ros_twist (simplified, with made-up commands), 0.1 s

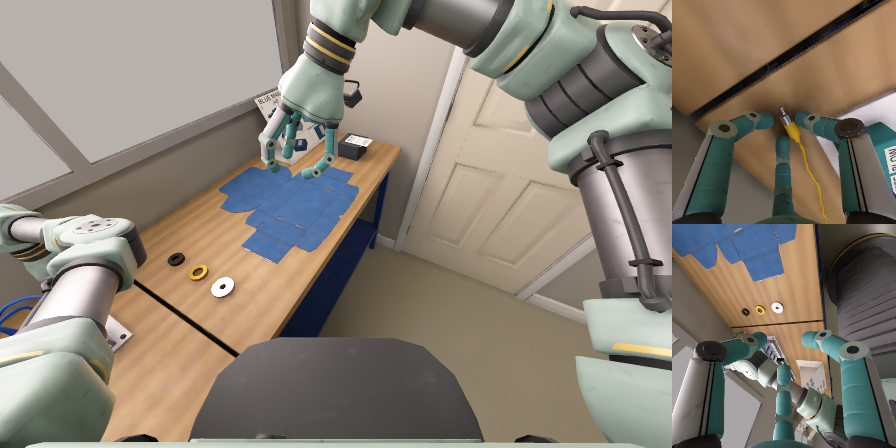R 440 79 379, -3 42 -91, -96 -26 -9, 45, tips 0 -30 146, 27 16 146, -26 15 147. L 412 673 17, 0 0 -100, -47 -88 0, 28, tips 0 23 146, 17 -12 146, -17 -12 145. Base. Head 0 46. Camera 107 3 577, 69 0 -72, 0 -100 0

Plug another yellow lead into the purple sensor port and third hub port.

right_twist: {linear: {x: 0.000, y: 0.000, z: 0.000}, angular: {x: 0.00, y: 0.00, z: 0.00}}
right_gripper: {position: 0.045}
right_thumb: {thumb_x: 0.000, thumb_y: 0.000, thumb_z: 0.000}
right_index: {index_x: 0.000, index_y: 0.000, index_z: 0.000}
right_middle: {middle_x: 0.000, middle_y: 0.000, middle_z: 0.000}
left_twist: {linear: {x: 0.001, y: 0.002, z: -0.007}, angular: {x: 0.00, y: 0.00, z: 0.00}}
left_gripper: {position: 0.027}
left_thumb: {thumb_x: 0.000, thumb_y: -0.036, thumb_z: -0.003}
left_index: {index_x: -0.034, index_y: 0.024, index_z: 0.001}
left_middle: {middle_x: 0.032, middle_y: 0.024, middle_z: 0.001}
cmd_vel: {linear: {x: 0.000, y: 0.000}, angular: {z: 0.00}}
head: {pan: 0.00, tilt: 0.00}
